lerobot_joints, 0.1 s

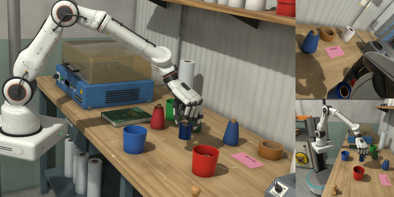R joints -21 23 95 -48 41 50, 716 187 121, 0 0 -100, 97 -25 0, 28, tips 22 32 176, 21 100 178, 9 62 91, -14 59 81, -31 59 73. Torso joints 505. Camera 899 -1310 715, -22 92 -31, 96 26 8
{"j1.pos": -20.9, "j2.pos": 23.4, "j3.pos": 95.1, "j4.pos": -47.7, "j5.pos": 41.1, "j6.pos": 50.4, "grip.pos": 20, "thumb_x.pos": 21.6, "thumb_y.pos": 31.9, "thumb_z.pos": 176.2, "index_x.pos": 21.5, "index_y.pos": 99.7, "index_z.pos": 177.8, "middle_x.pos": 9.4, "middle_y.pos": 61.8, "middle_z.pos": 90.9, "ring_x.pos": -14.4, "ring_y.pos": 58.8, "ring_z.pos": 80.9, "little_x.pos": -30.9, "little_y.pos": 59.1, "little_z.pos": 73.3, "t1.pos": 504.9}

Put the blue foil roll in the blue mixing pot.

{"j1.pos": -21.0, "j2.pos": 23.5, "j3.pos": 94.8, "j4.pos": -47.4, "j5.pos": 41.6, "j6.pos": 49.7, "grip.pos": 9, "thumb_x.pos": 23.5, "thumb_y.pos": 56.9, "thumb_z.pos": 170.1, "index_x.pos": 24.5, "index_y.pos": 75.6, "index_z.pos": 171.8, "middle_x.pos": 9.4, "middle_y.pos": 63.8, "middle_z.pos": 88.9, "ring_x.pos": -14.4, "ring_y.pos": 60.8, "ring_z.pos": 78.9, "little_x.pos": -30.4, "little_y.pos": 59.1, "little_z.pos": 72.6, "t1.pos": 505.0}
